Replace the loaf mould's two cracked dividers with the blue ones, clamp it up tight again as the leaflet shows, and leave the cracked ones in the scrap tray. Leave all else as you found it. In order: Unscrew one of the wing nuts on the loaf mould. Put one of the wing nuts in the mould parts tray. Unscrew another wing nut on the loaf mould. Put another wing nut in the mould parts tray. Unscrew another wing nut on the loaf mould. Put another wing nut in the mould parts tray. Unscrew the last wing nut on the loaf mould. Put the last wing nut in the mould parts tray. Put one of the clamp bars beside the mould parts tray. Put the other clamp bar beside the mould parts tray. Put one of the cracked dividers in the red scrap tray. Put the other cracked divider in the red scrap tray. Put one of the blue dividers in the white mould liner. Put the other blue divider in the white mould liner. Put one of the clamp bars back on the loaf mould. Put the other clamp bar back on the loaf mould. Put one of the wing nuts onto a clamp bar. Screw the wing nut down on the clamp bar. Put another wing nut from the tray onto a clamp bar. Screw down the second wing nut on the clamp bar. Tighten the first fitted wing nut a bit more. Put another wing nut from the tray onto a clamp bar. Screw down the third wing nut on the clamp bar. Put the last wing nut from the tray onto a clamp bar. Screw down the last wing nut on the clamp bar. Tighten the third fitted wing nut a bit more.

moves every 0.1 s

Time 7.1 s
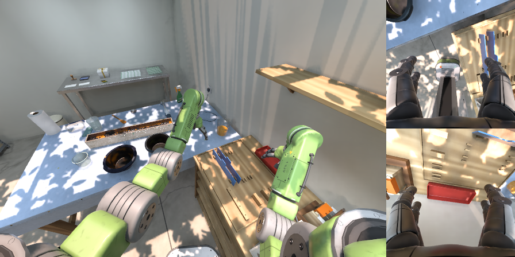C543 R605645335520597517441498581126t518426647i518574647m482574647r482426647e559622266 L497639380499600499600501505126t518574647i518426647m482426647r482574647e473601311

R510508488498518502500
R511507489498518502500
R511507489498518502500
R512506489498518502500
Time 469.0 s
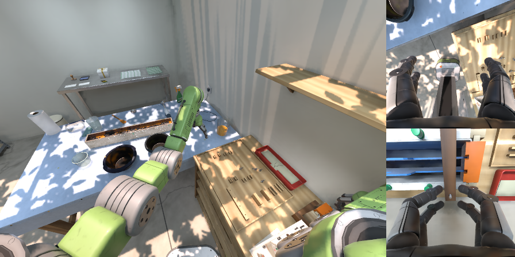C543 R673669292501600500459501591029t518478646i518523646m482522646r482478647e601619264 L496636380499600499600501505126t518574647i518426647m482426647r482574647e472600312

R491480510
R483488517
R473494525
R465496531
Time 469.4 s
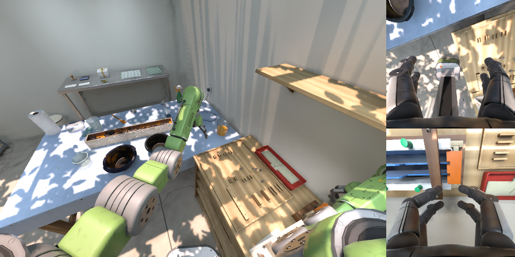C543 R665665300501600499459501591030t518477646i518523646m482522646r482477647e597619267 L496636380499600499600501505126t518574647i518426647m482426647r482574647e472600312

R461497533
R461498531
R462500528
R462503527500501501500
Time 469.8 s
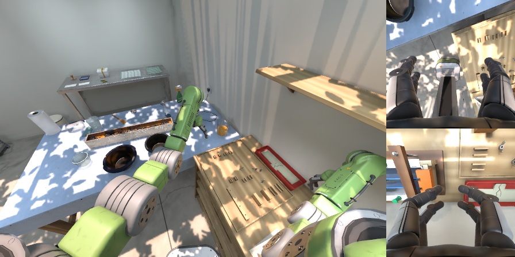C543 R651665312501600499459501591030t518477646i518523646m482522646r482477647e588623271 L496636380499600499600501505126t518574647i518426647m482426647r482574647e473600311

R462505526
R462506525
R462507524
R463508524501501500500
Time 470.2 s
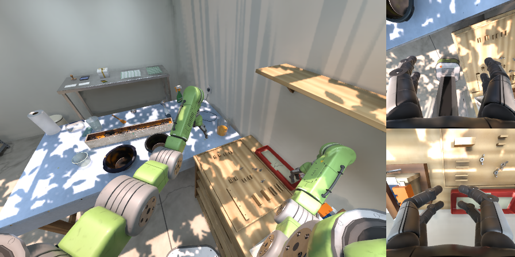C543 R633668324501600499460501592030t518477646i518523646m482522646r482477647e580627274 L496636380499600499600501505126t518574647i518426647m482426647r482574647e473600311

R463510524
R464510524
R463514525500500501500
R463518526
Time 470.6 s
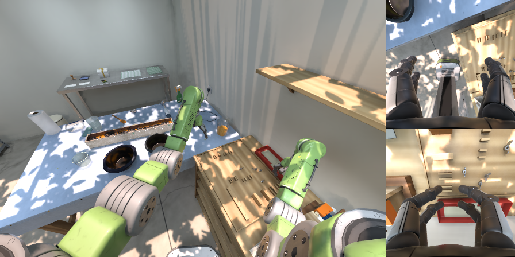C543 R619674335501600499460501592030t518477646i518523646m482522646r482477647e573631277 L497636380499600499600501505126t518574647i518426647m482426647r482574647e473600311

R465524524
R471527520
R481531512
R491534504
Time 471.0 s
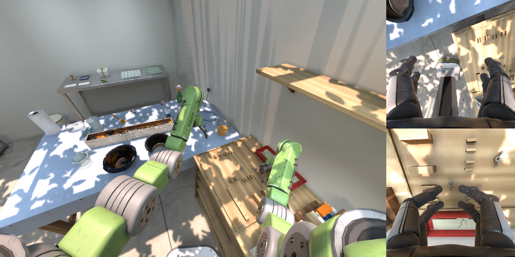C543 R608686343501600498460502592030t518477646i518523646m482522646r482477647e568635279 L497636380499600499600501505126t518574647i518426647m482426647r482574647e473600311

R497532499
R500526498
R500514499
hold
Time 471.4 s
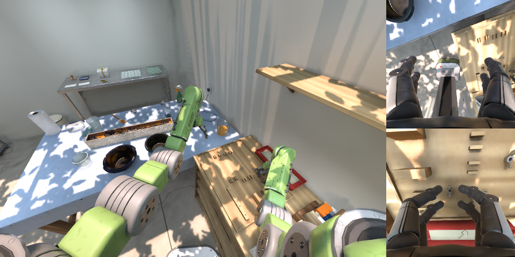C543 R608695343500600499460501592030t518477646i518523646m482522646r482477647e567638278 L497636380499600500600501505126t518574647i518426647m482426647r482574647e473600311

R499499498
hold
hold
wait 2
R500499499
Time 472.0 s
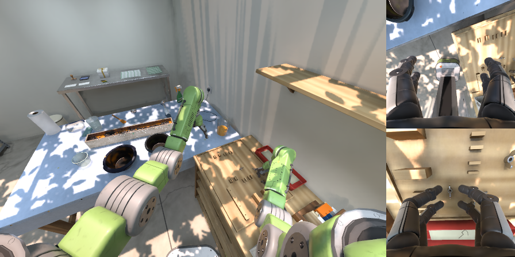C543 R608695343501600499460501592030t518477646i518523646m482522646r482477647e567638278 L497636380499600499600501505126t518574647i518426647m482426647r482574647e473600311

hold
hold
hold
R500501498t500504500i500496500m500496500r500505500
R500504498500499500500
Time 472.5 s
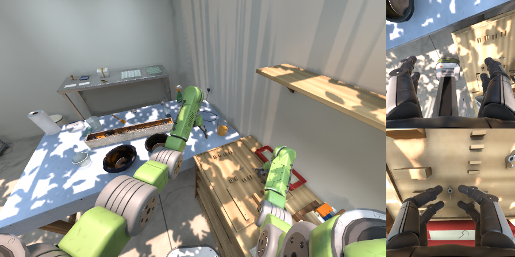C543 R609696342500600499460501592027t518479646i518521646m482521646r482479647e567638278 L497636380499600499600501505126t518574647i518426647m482426647r482574647e473600311

R501506498500498500500t500504500i500496500r500505500
R501506498500498500500t500504500i500495500m500496500r500505500
R500507498t500502500i500498500m500499500r500501500
R499508499t500504499i500493498m500494498r500507498
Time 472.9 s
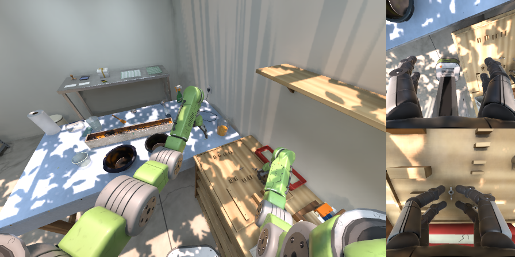C543 R609699342500600499458501591018t518483646i518517646m482517646r482484647e567639277 L497636380499600499600501505126t518574647i518426647m482426647r482574647e473600311

R499507499t500501500i500498500m500499500r500501500
R499505499t500504499i500494498m500495499r500506498
R499504499t500510496i500486495m500487495r500514494
R499503499t500500501i500500501m500501500r500501500
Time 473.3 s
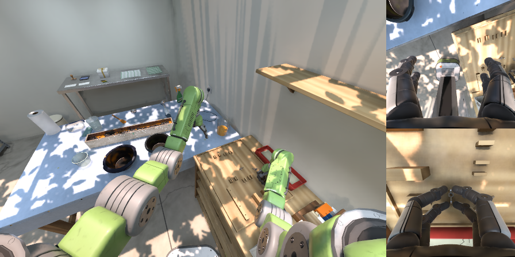C543 R609702342500600499458501591002t518490644i518508643m482509643r482493643e567639277 L497636380499600499600501505126t518574647i518426647m482426647r482574647e473600311

R499502499i500505502m500503502r500495502
Rt500494503i500509504m500507504r500490504
Rt500498501i500505502r500494502
Ri500501501r500498501
R499498499500499499500t500504500i500497500m500497500r500503500
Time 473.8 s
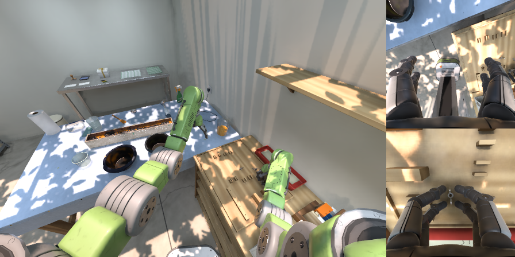C543 R609703342500600499458501591015t518485647i518515647m482515647r482485647e567639277 L497636380499600499600501505126t518574647i518426647m482426647r482574647e473600311

R499498498500497499500t500506500i500494500m500494500r500505500
R499498498500496500500t500506500i500494500r500506500
Rt500506500i500494500m500494500r500505500
Rt500506500i500493500m500494500r500506500
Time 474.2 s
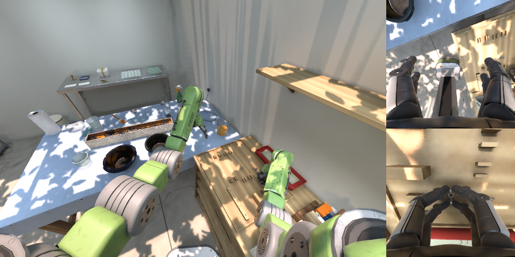C543 R609702342501600499455501589002t518491647i518510647m482510647r482490647e567639277 L497636380499600499600501505126t518574647i518426647m482426647r482574647e473600311

Ri500494499m500494499r500506499
Rt500503498i500494497m500496498r500504498
R499500499t500507496i500489494m500491495r500509495
Rt500511494i500484491m500485492r500514493
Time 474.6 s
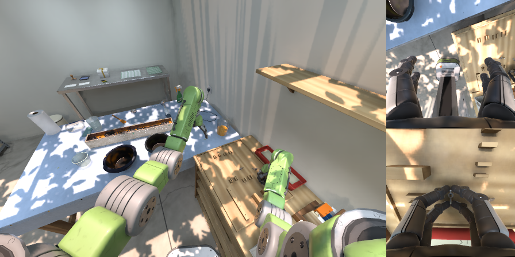C543 R609703342501600499455501589000t518493647i518508647m482507647r482492647e567639277 L497636380499600499600501505126t518574647i518426647m482426647r482574647e473600311

Rt500511494i500484492r500514493
hold
R499498499m500487494
R499496499
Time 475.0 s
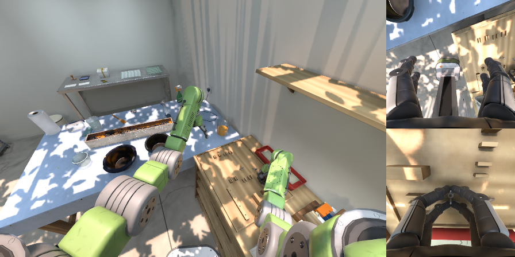C543 R609703342501600499455501589000t519493646i518507647m482507646r482493646e567639277 L497636380499600499600501505126t518574647i518426647m482426647r482574647e473600311

R499494499
R499493499
R499491498
R499489498
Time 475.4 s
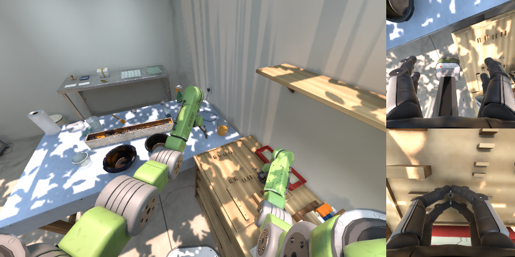C543 R609700342501600499455501589000t519493646i518507647m482507646r482493646e567639277 L497636380499600499600501505126t518574647i518426647m482426647r482574647e473600311

R499487499
R499482499500498500500
R499476499500496500500
R500469499500492500500
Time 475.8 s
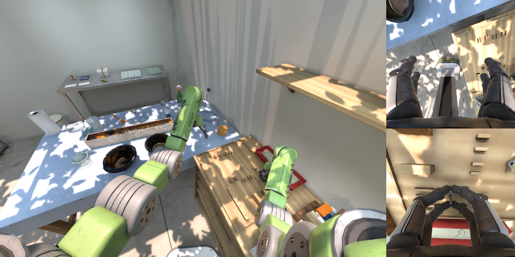C543 R609693342501600499452501588000t519493646i518507647m482507646r482493646e567638277 L497636380499600499600501505126t518574647i518426647m482426647r482574647e473600311

R500465499500489500500
R501468497500486500500
R504474495500484500500
R508479492499482500500
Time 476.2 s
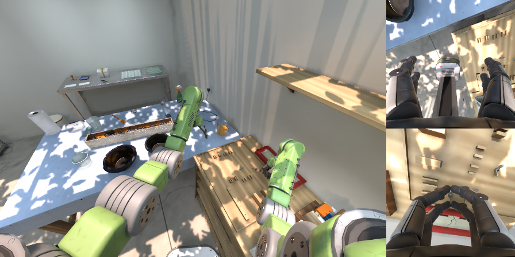C543 R610681341501600500436500577000t519493646i518507647m482507646r482493646e568635278 L497636380499600499600501505126t518574647i518426647m482426647r482574647e473600311

R511481489499482500500
R514482487500482500500
R516484486500482500500
R517486485500482500500
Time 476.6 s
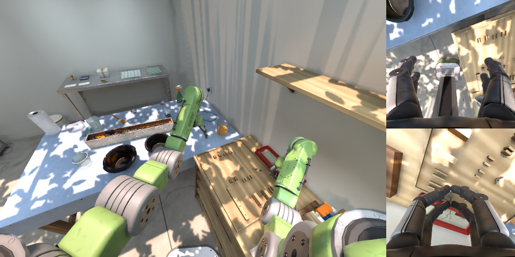C543 R616674337501600500418501558000t519493646i518507647m482507646r482493646e571631277 L497636380499600499600501505126t518574647i518426647m482426647r482574647e473600311

R518488485500482500500
R518489484499482500500
R518489484499482500500
R518490484500482500500
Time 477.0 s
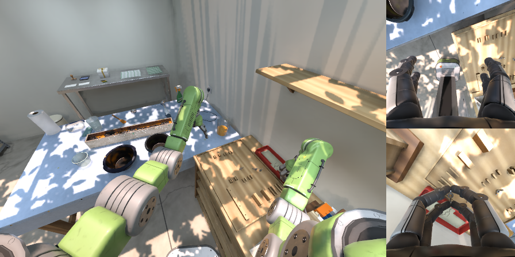C543 R624669331501600500406501535000t519493646i518507647m482507646r482493646e574627275 L497636380499600499600501505126t518574647i518426647m482426647r482574647e473600311

R517491485500482499500
R518491485500482499500
R518491484500482500500
R519492483500482500500
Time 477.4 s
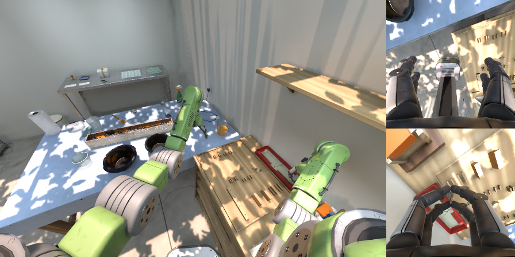C543 R632666325501600501400500509000t519493646i518507647m482507646r482493646e578624274 L496636380499600499600501505126t518574647i518426647m482426647r482574647e473600311

R519492482500483499500
R520492482500483499500
R521493481500482500500
R521493481500482500500
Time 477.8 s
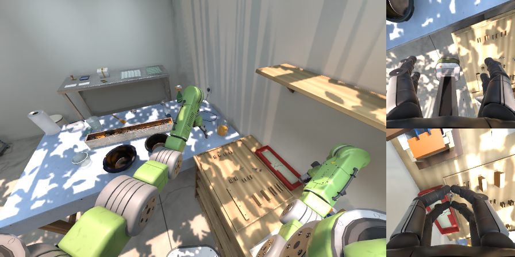C543 R641663318500600501401501483000t519493646i518507647m482507646r482493646e582620272 L496636380499600499600501505126t518574647i518426647m482426647r482574647e473600311

R521494481500482499500
R521496482500482499500
R521497482500482500500
R522498481500482500500
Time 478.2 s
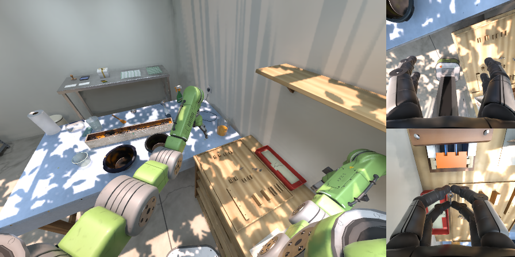C543 R650662311500600501409501458000t519493646i518507647m482507646r482493646e587617270 L496636380499600499600501505126t518574647i518426647m482426647r482574647e473600311

R521499481500482499500r500512494
R521500482500482499500
R521501483500483499500
R522502482500483499500
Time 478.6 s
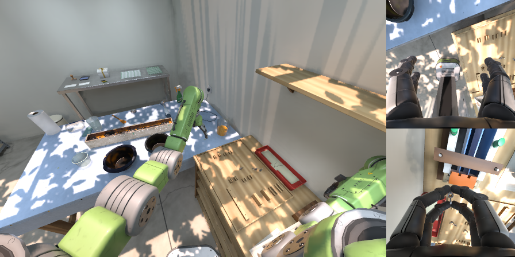C543 R660662304500600501423501436000t519493646i518507647m482507646r482493646e592614268 L496636380499600499600501505126t518574647i518426647m482426647r482574647e473600311

R522504481500483499500
R518507483500486499500
R513510487500491500500
R507507493500495499500
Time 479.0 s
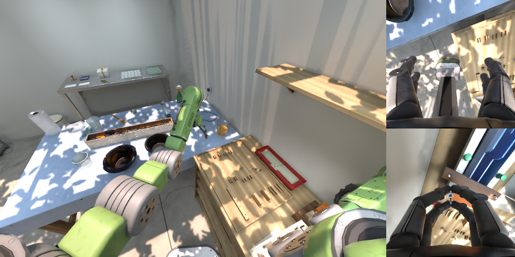C543 R668666298500600501438500422000t519493646i518507647m482507646r482493646e597612266 L496636380499600499600501505126t518574647i518426647m482426647r482574647e472600312

Rt499509496i500485493m500489495r500510496
Rt499508496i501487493m501490495r501509496
R498498499t499507497i501488494m501492496r501507497
Rt500508497
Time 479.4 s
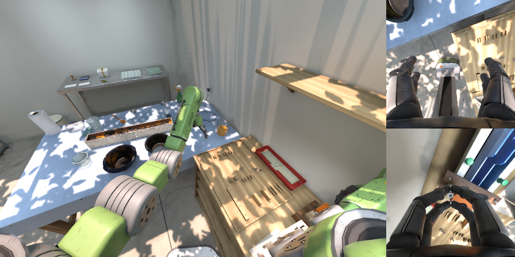C543 R668667297501600501439501421000t518493646i518507646m482507646r482493646e597613266 L496636380499600499600501505126t518574647i518426647m482426647r482574647e473600311

hold
R501499497
R504500494
R507500492
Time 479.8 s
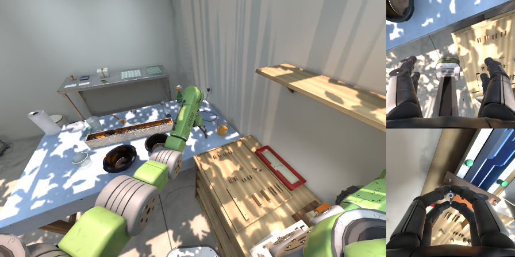C543 R669667296501600501439501421000t519493647i518508646m482507646r482493646e598613266 L496636380499600499600501505126t518574647i518426647m482426647r482574647e473600311

R510500490
R509501490
R508501491
R504501494500500500500
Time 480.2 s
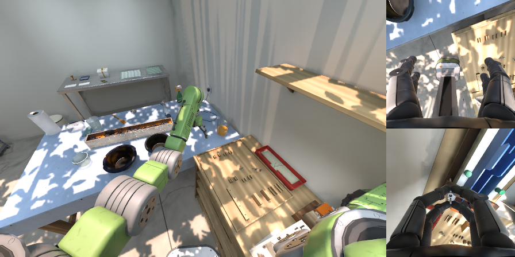C543 R674668293500600501439501421000t519493647i518508646m482507646r482493646e601611265 L496636380499600499600501505126t518574647i518426647m482426647r482574647e472600312

R501499497
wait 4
R498499499
hold
hold
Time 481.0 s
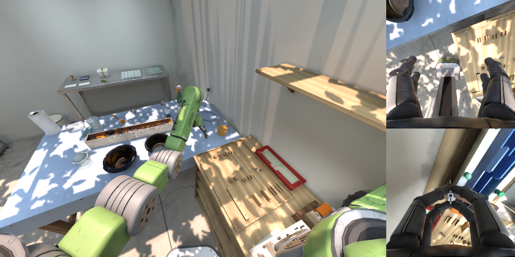C543 R674668293500600501439501421000t519493647i518508646m482507646r482493646e601611265 L496636380499600499600501505126t518574647i518426647m482426647r482574647e472600312

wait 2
R499500499
R499501498
R498501498
R498501498
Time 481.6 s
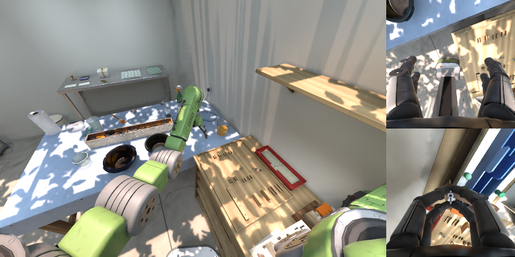C543 R674669292500600501439501421000t519493647i518508646m482507646r482493646e601612265 L496636380499600499600501505126t518574647i518426647m482426647r482574647e472600312

R499501499
R499501499
R499501499t500509496m501492497
R499501499
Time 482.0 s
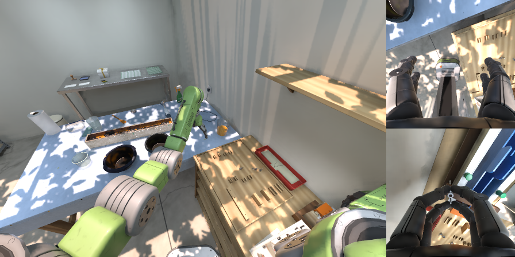C543 R674669293500600501439501421000t519493647i518508646m482507646r482493646e601612265 L496636380499600499600501505126t518574647i518426647m482426647r482574647e472600312

R499501499
R498502498
R498502498
hold
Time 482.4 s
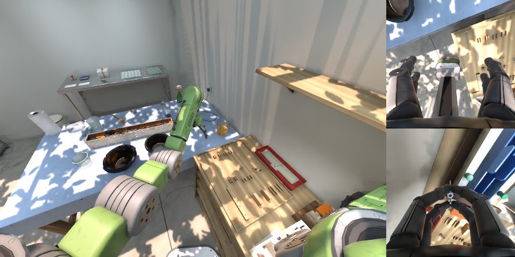C543 R674671293500600501439501421000t519493647i518507646m482506646r482492646e601612264 L496636380499600499600501505126t518574647i518426647m482426647r482574647e472600311

R498498498t499510495i501486494m501491496r501511496
R498497498m501491496
Ri501487494m501492496r501512495
Ri501487494r501511495
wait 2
Rt500506497i500492496m500495498r500507497
R499498498500503500500t500501500i500499500m500499500r500501500
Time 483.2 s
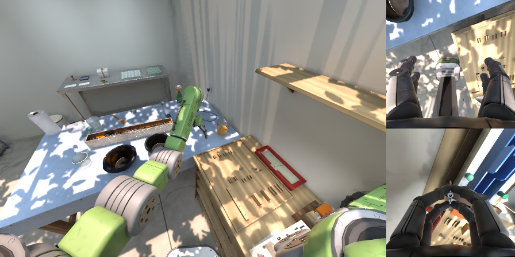C543 R674671292500600501439501421000t518493647i518507647m482506646r482492647e601612264 L496636380499600499600501505126t518574647i518426647m482426647r482574647e472600311

R499498498500518500500t500499500i500501500m500501500r500499500
R499498498500535500500t500499500i500502500m500501500r500498500
R499499498500548500500t500499499m500501499
R499499499500554500500
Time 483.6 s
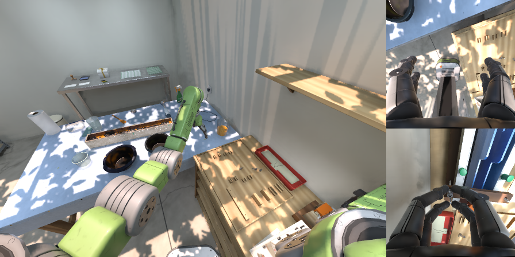C543 R674670292501600500411501454004t518489647i518509647m482509647r482490647e602614265 L496636380499600499600501505126t518574647i518426647m482426647r482574647e473600311

R499499499500557500500t500501499
R499499499500557500500t500502499
R499498499501558500500
R499498499500558500500t500503499m500498499
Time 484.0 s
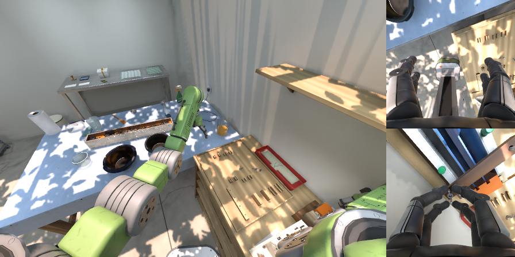C543 R674671292501600500406501534005t518489647i518510647m482510647r482490647e602616265 L496636380499600499600501505126t518574647i518426647m482426647r482574647e472600311

R498499498500558500500
R498499498500558500500m500497499
R499499499500558500500t500503499
R499498499500558500500m500496499
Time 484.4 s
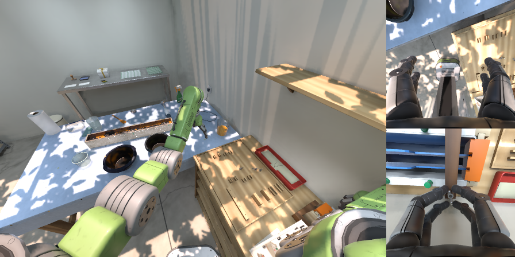C543 R674671292500600499462501593004t518490647i518510647m482510646r482490647e602619265 L496636380499600499600501505126t518574647i518426647m482426647r482574647e472600311

R499498499500558500500
R499499499500557500500
R499499498500552500500m500496499
R498499498500544500500
